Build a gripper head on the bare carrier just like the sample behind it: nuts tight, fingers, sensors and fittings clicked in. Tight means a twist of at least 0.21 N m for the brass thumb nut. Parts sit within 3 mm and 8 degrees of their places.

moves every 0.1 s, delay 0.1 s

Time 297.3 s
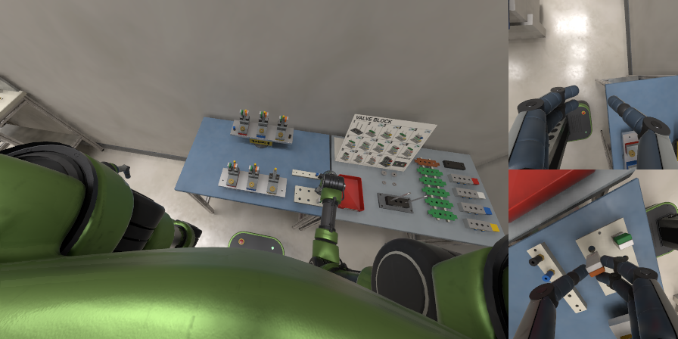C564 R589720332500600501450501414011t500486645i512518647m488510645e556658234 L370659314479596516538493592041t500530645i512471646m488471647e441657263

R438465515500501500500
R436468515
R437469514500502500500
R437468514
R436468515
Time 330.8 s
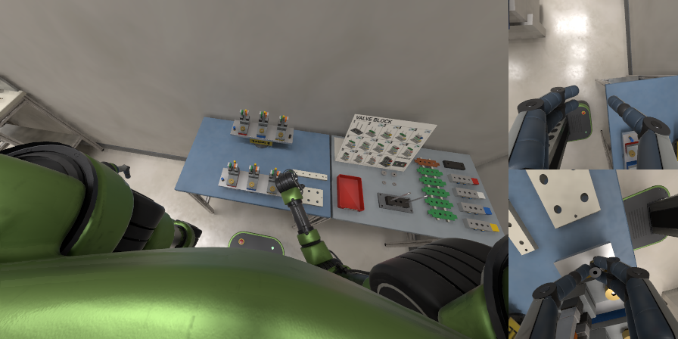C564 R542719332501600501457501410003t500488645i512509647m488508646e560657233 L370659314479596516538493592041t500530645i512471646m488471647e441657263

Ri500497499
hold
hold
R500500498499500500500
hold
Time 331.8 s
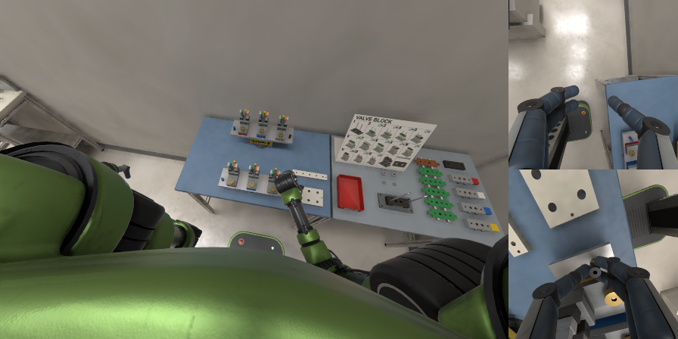C564 R541722331500600500457500410004t500488645i512510647m488508646e560657234 L370659314479596516538493592041t500530645i512471646m488471647e441657263

R500507499
R500507499
R500506499
R500506499
R500507499i500496498m500497499
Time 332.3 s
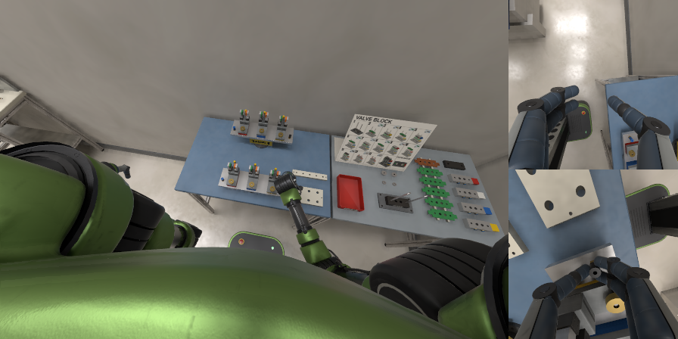C564 R541725332500600500457500410003t500488645i512510647m488508646e560658235 L370659314479596516538493592041t500530645i512471646m488471647e441657263

R500509498t500504498i500495498
R500509498
R500499499
hold
Rt500505499i500496499m500499500
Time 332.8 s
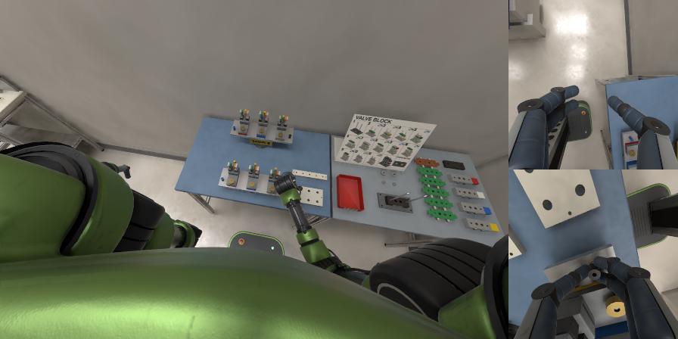C564 R541726332500600500457500410003t500488645i512509646m488507646e560658235 L370659315479596516538493592041t500530645i512471646m488471647e441657264

hold
hold
hold
R500498498500500500500
R500496499
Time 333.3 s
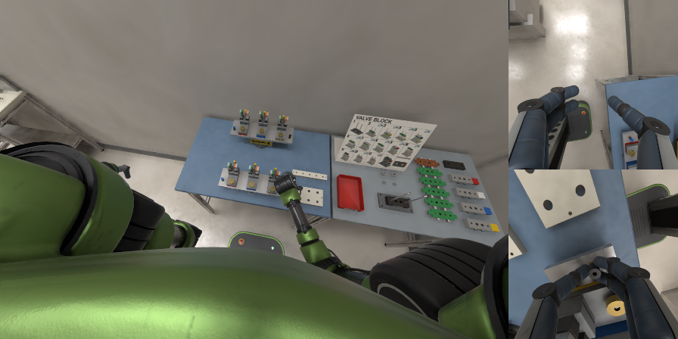C564 R541726332500600500457500410003t500488645i512509646m488507646e560658235 L370659314479596516538493592041t500530645i512471646m488471647e441657263

hold
hold
hold
hold
R500498499t500503499i500498499m500499499
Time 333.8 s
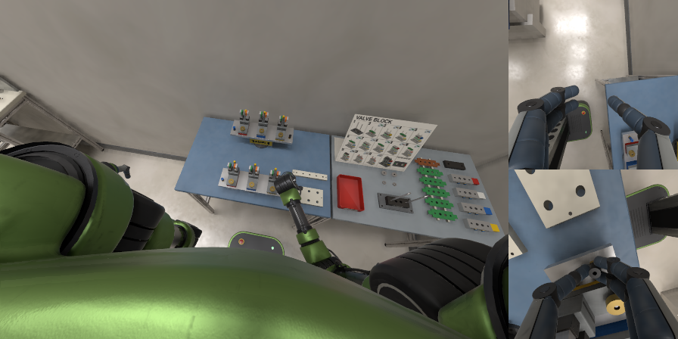C564 R541725331500600499457499410003t500488645i512509647m488508646e560658234 L370659314479596516538493592041t500530645i512471646m488471647e441657263

R500499499t500501500i500501500m500501500
Rt500499500i500502500m500502500
R500495499t500497500i500503500m500503500
R500475499t500496500i500504500m500504500
R503452497500501500500t500492500i500509500m500510500
R516441490500505500500i500510500m500510501
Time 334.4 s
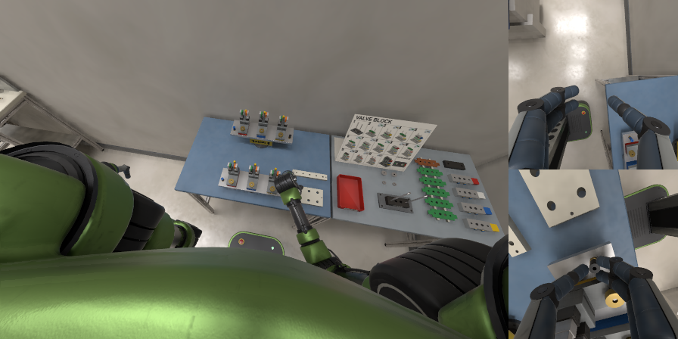C564 R541720332500600500457500410011t500484646i512514647m488511646e560658234 L370659314479596516538493592041t500530645i512471646m488471647e441657263

R532442483500510499500i500507500
R547452478500515499500i500503500m500504500
R557460476500519499500m500502500
R562466474499521500500
R564469473499522499500
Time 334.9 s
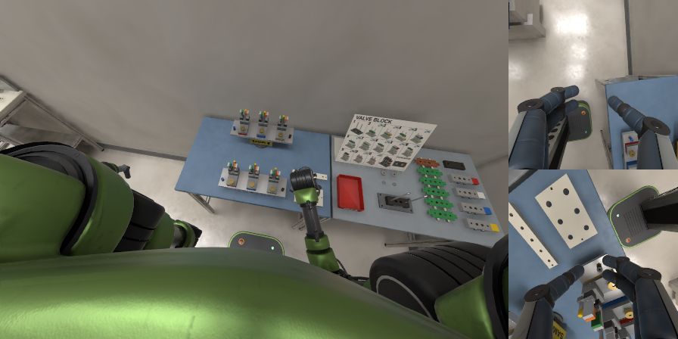C564 R557698325500600501441500419025t500478646i512522647m488520647e560657227 L370659314479596516538493592041t500530645i512471646m488471647e441657263

R563471472500522499500
R560474471500521499500
R549488477500518499500
R536503484500513499500
R522513491
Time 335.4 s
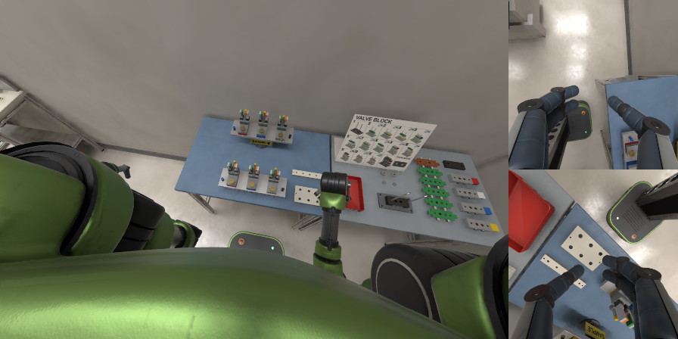C564 R581688314500600501420500440025t500478646i512522647m488520647e556656221 L370659314479596516538493592041t500530645i512471646m488471647e441657263

R511513496499503499500
R504509499
hold
hold
hold
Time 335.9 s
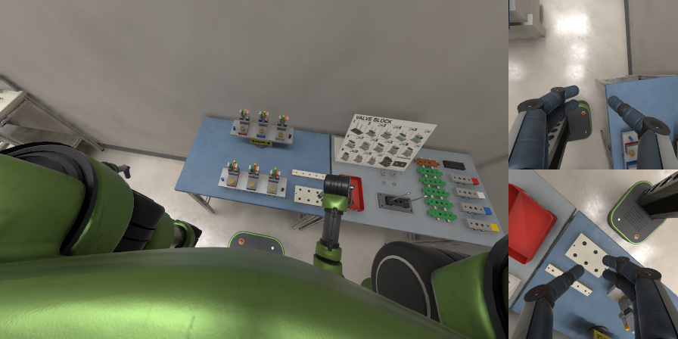C564 R585692313501600500417500444025t500478646i512522647m488520647e554656221 L370659314479596516538493592041t500530645i512471646m488471647e441657263

hold
hold
hold
hold
hold
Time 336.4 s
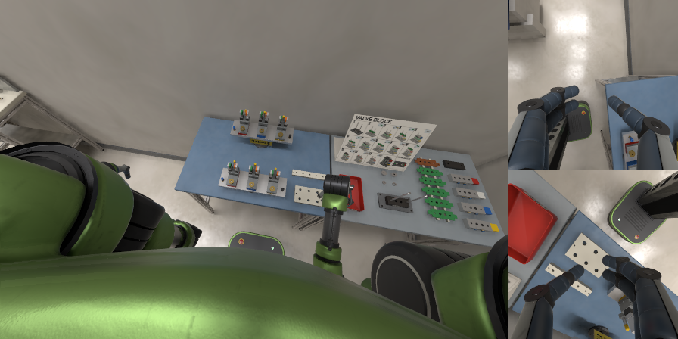C564 R585692313501600500417501444025t500478646i512522647m488520647e554656221 L370659314479596516538493592041t500530645i512471646m488471647e441657263

hold
hold
hold
hold
hold
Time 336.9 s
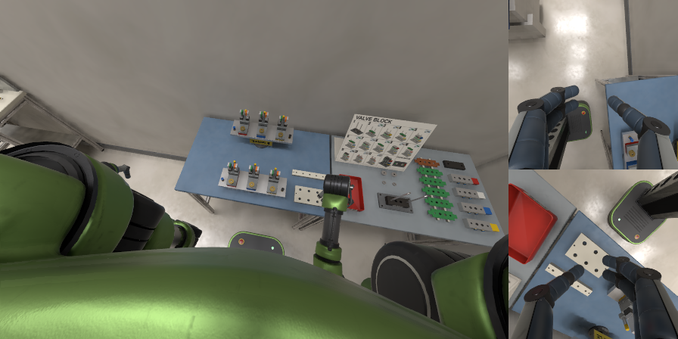C564 R585692313501600500417501444025t500478646i512522647m488520647e554656221 L370659314479596516538493592041t500530645i512471646m488471647e441657263

done
